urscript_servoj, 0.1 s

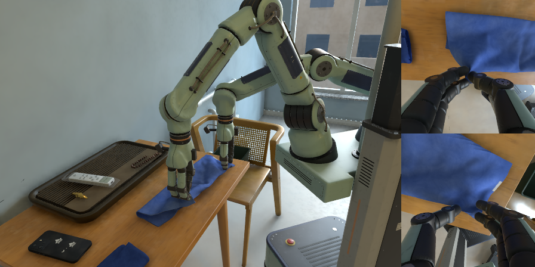R joints -83 82 -11 51 -15 80 82, 200 473 783, -1 -1 -100, 87 -50 0, 31, tips 0 -27 177, 15 26 178, -15 26 178. L joints 121 7 19 108 -11 53 23, -41 709 851, 0 0 -100, 78 -63 0, 0, tips 0 11 177, 15 -7 178, -15 -8 178. Torso joints 400. Camera -782 873 1384, 87 -26 -41, -30 -95 -4
servoj([-1.4410, 1.4270, -0.1853, 0.8926, -0.2624, 1.3987, 1.4324]) # right
rq_move(204) # right
set_thumb([0.000, -0.027, 0.177]) # right
set_index([0.015, 0.026, 0.178]) # right
set_middle([-0.015, 0.026, 0.178]) # right
servoj([2.1178, 0.1299, 0.3361, 1.8782, -0.1998, 0.9335, 0.3986]) # left
rq_move(255) # left
set_thumb([0.000, 0.011, 0.177]) # left
set_index([0.015, -0.007, 0.178]) # left
set_middle([-0.015, -0.008, 0.178]) # left
set_torso([0.400])

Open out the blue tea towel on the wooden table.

servoj([-1.4368, 1.4329, -0.1782, 0.8879, -0.2672, 1.3914, 1.4359]) # right
set_thumb([0.000, -0.028, 0.177]) # right
set_middle([-0.015, 0.026, 0.179]) # right
set_thumb([0.000, -0.011, 0.166]) # left
set_index([0.015, 0.008, 0.171]) # left
set_middle([-0.015, 0.008, 0.171]) # left
